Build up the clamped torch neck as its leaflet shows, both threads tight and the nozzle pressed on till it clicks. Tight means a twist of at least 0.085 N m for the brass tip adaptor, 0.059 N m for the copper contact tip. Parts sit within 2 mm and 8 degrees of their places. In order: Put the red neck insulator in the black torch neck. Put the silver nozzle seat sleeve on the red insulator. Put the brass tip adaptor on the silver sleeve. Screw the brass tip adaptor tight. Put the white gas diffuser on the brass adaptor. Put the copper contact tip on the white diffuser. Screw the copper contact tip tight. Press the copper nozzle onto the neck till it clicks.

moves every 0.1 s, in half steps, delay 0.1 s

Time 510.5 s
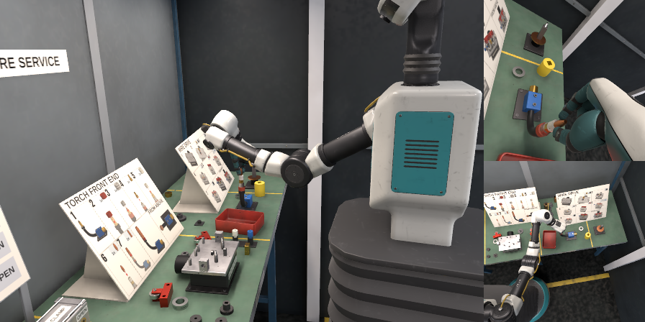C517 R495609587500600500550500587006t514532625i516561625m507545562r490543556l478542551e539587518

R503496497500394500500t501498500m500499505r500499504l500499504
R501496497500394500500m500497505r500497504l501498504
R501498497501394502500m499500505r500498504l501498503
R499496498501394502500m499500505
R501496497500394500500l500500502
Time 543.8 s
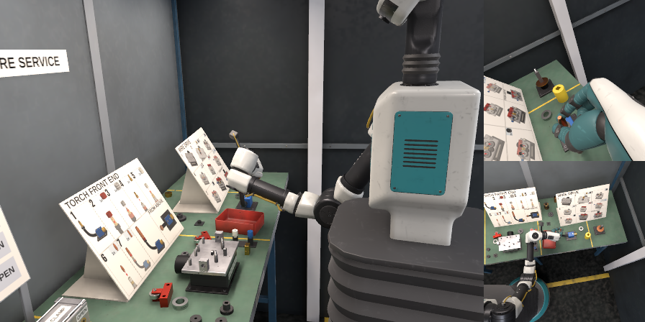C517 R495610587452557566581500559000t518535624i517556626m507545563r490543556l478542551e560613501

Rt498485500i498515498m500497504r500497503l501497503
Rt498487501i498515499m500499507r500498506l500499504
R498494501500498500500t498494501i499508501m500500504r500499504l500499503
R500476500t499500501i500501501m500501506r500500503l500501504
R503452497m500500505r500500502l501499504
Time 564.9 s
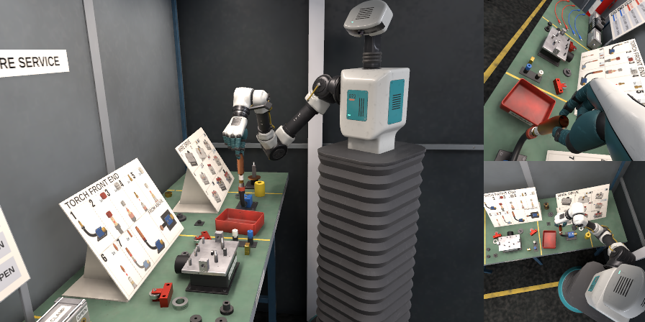C517 R494594587501600501463501407006t515533624i516563625m507544563r490543556l478542551e533603653

hold
R503500497
hold
hold
R501508497
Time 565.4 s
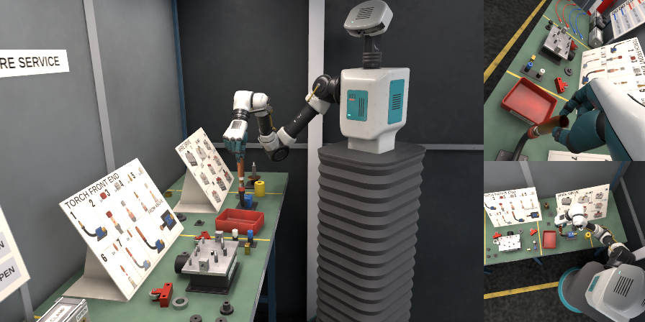C517 R494597587501600501463501407006t515533624i516563625m507544563r490543556l478542551e534605653

R503520497
R504526499
R504526499
R502520499
R501514497
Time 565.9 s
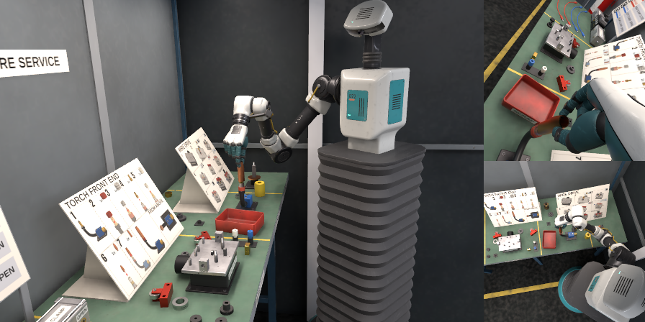C517 R494602587501600501463501407006t515533624i516563625m507544563r490543556l478542551e538607654

R501510497
R503510497
R501510497
R501504497
hold
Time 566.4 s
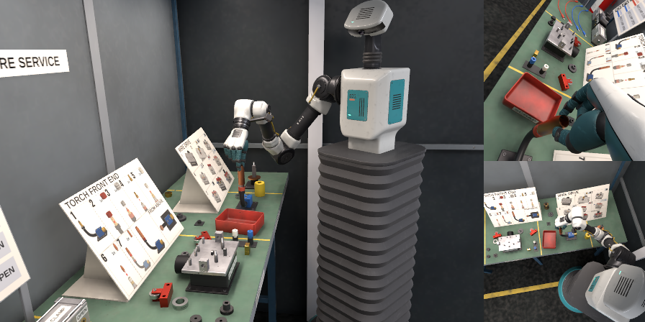C517 R494605587501600501463501407006t515533624i516563625m507544563r490543556l478542551e540608654

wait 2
Rt503517494
hold
R503506497
R503512497
R501516497
R502520499
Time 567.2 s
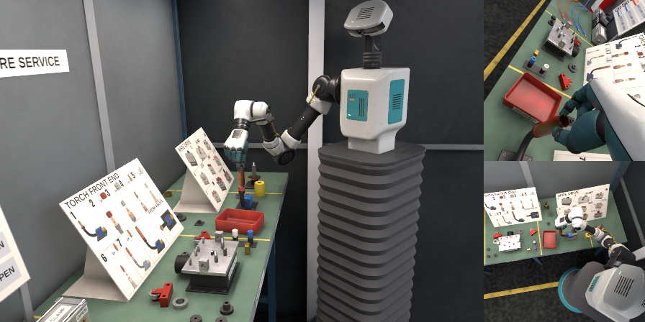C517 R494605586500600501463501407006t516533624i516563625m507544563r490543556l478542551e540609654

R502524499
R501526497
R499520498
R501518497t501518494
hold
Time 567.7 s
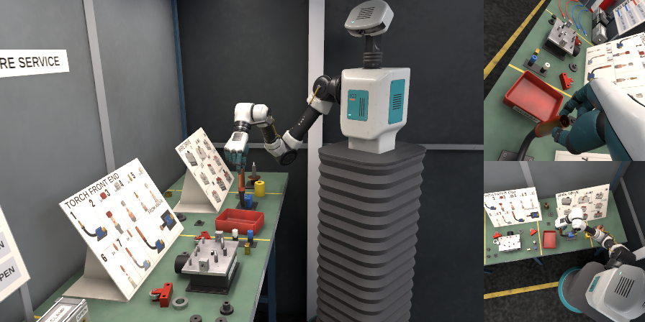C517 R495608587500600500463500407007t516532624i516562624m507544563r490543556l478542551e542610655

hold
hold
R499508498
R499500498
R501494497
R501488497
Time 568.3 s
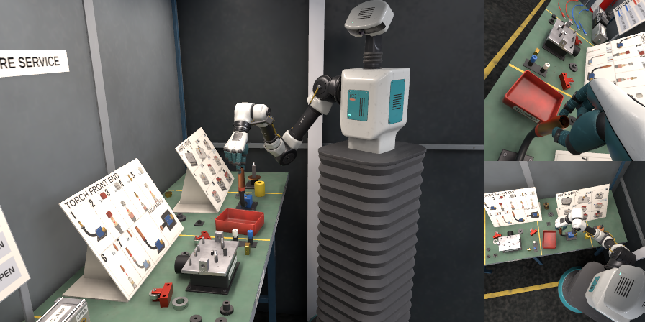C517 R494607587500600501463501407007t516532624i516562624m507544563r490543556l478542551e542610655

hold
hold
hold
Rt500509498i501492498
Rt500499500i500499500
Rt500498500i500502500
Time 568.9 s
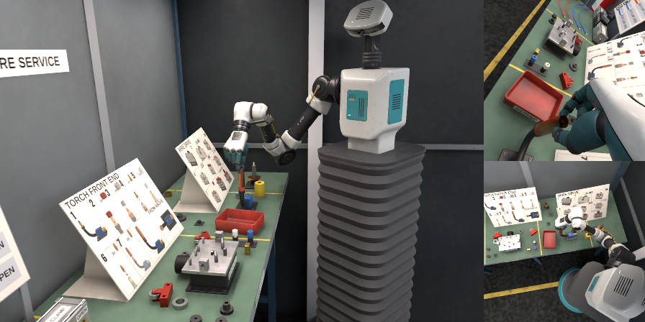C517 R494607587501600501463501407007t516532624i516563625m507544563r490543556l478542551e541609654

R503492497t500496500i500504500
R504480499t500488500i500511500m500500502r500499502l500499501
R502462499t500479500i500520501m500500506r501497503l501497503
R497440510t500483500i500516501r500499505l500499504
R490430519i499510500m499500506r500499503l500499503
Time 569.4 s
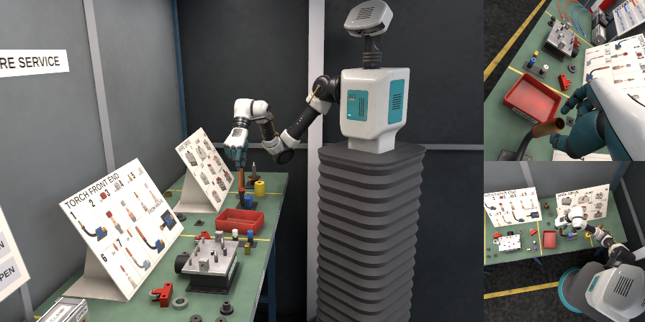C517 R494603587500600501463501407025t516520625i516574625m507544565r490542557l478541552e538608654

R485436534m499499505r499501505l501499506
R481452544m499499505r500499505
R484466541r500499505
R486474531
R493482516t499500500
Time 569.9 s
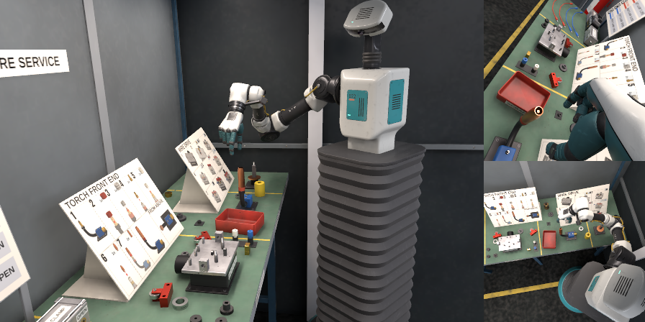C517 R490589596501600502463502407039t516509624i515584625m506543574r490540565l479539559e528584677

hold
hold
hold
hold
hold
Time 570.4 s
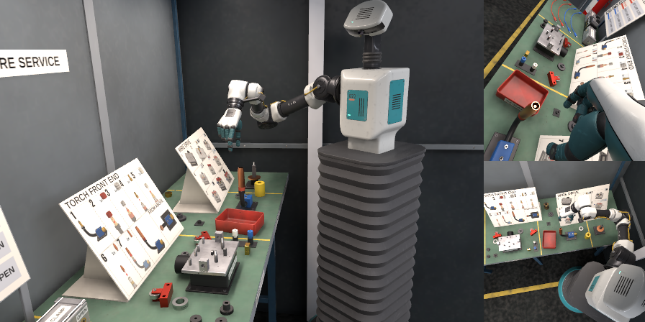C517 R489587598501600501463501407040t515509624i515584625m506543574r490540566l479539559e527575684

hold
R501498497
R499498496
hold
R500498496
hold
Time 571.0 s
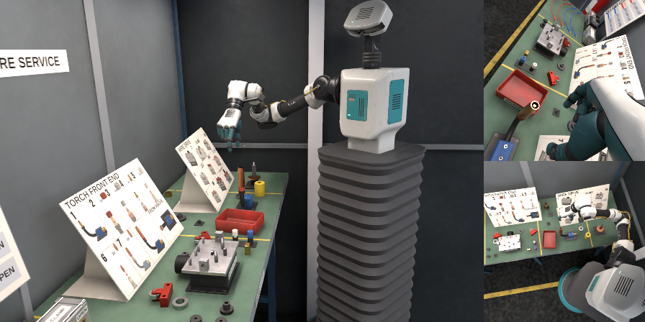C517 R489588598501600501463501407040t515509624i515584625m506543574r490540566l479539559e527575684

hold
hold
hold
hold
hold
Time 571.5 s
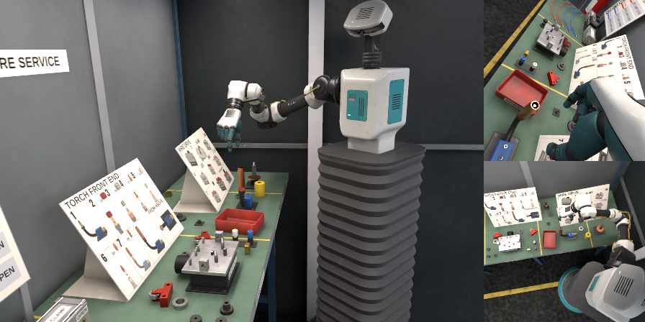C517 R489588598501600501463501407040t515509624i515584625m506543574r490540566l479539559e527575685

hold
hold
hold
hold
hold
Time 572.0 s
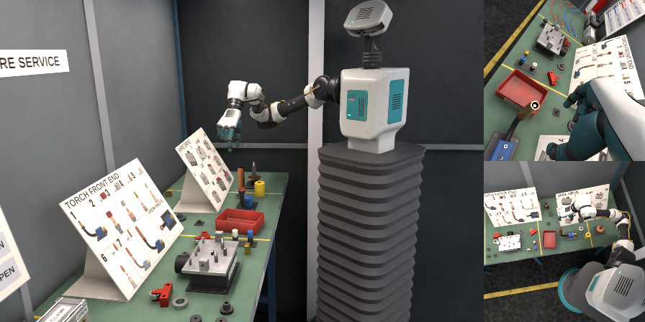C517 R489588598501600501463501407040t515509624i515584625m506543574r490540566l479539559e527575685

done
